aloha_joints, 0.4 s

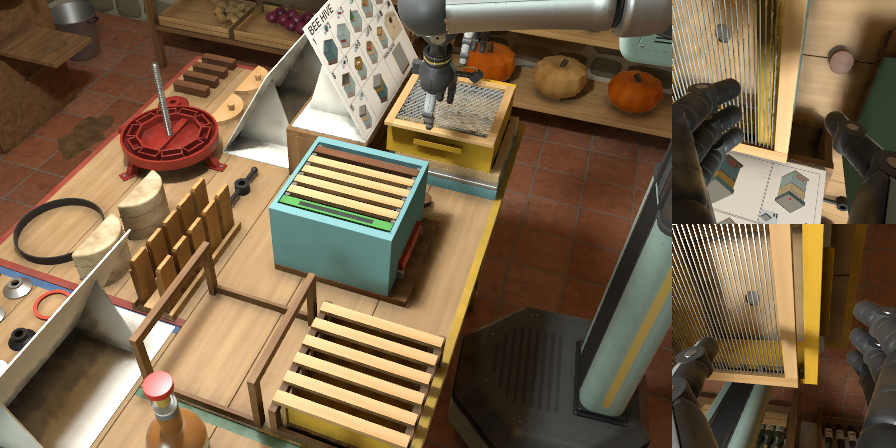R joints 93 73 -123 116 -55 -5 -136, 395 -346 243, 2 18 -98, -9 -98 -18, 110, tips 0 -65 145, 23 63 147, 0 63 147, -23 63 147. L joints 83 7 -110 95 -57 -7 80, 433 -84 237, -2 -23 -97, 8 97 -23, 69, tips 0 44 145, 23 -43 147, 0 -43 147, -23 -43 147. Torso joints 940. Base. Camera 285 1189 1084, 21 -69 -69, -96 -28 -1
[1.446, 0.131, -1.918, 1.654, -0.987, -0.122, 1.399, 0.55, 0.000, 0.044, 0.145, 0.023, -0.043, 0.147, 0.000, -0.043, 0.147, -0.023, -0.043, 0.147, 1.626, 1.275, -2.148, 2.027, -0.954, -0.082, -2.373, 0.87, 0.000, -0.065, 0.145, 0.023, 0.063, 0.147, 0.000, 0.063, 0.147, -0.023, 0.063, 0.147, 0.940, 0.000, 0.000, 0.000]

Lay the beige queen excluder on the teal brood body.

[1.427, 0.116, -1.913, 1.660, -0.975, -0.145, 1.412, 0.55, 0.000, 0.045, 0.145, 0.023, -0.043, 0.147, 0.000, -0.043, 0.146, -0.023, -0.043, 0.147, 1.625, 1.274, -2.148, 2.027, -0.953, -0.083, -2.373, 0.87, 0.000, -0.065, 0.145, 0.023, 0.063, 0.147, 0.000, 0.063, 0.147, -0.023, 0.063, 0.147, 0.940, 0.000, 0.000, 0.000]
